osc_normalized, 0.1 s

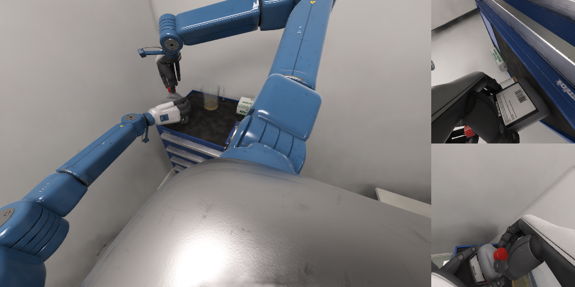R 587 -635 230, 0 -1 -100, 81 -59 1, 36, tips 20 37 177, 31 94 179, 5 95 179, -18 88 173, -39 91 155. L 582 -630 106, 38 -90 -21, 92 39 1, 110, tips 22 -2 177, 29 -133 178, 6 -133 178, -18 -133 173, -39 -131 154. Camera 88 -79 605, 26 -60 -76, -92 -40 0

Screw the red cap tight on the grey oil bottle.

[0.000, 0.000, 0.000, 0.000, 0.000, 0.000, 0.30, -0.001, -0.009, 0.001, 0.000, 0.000, 0.000, 0.000, 0.000, 0.000, 0.000, 0.031, 0.000, 0.000, 0.031, 0.000, 0.000, 0.000, 0.000, 0.000, 0.000, 0.000, -0.39, 0.000, 0.000, 0.000, 0.000, 0.000, 0.000, 0.000, 0.000, 0.000, 0.000, 0.000, 0.000, 0.000, 0.000, 0.000]
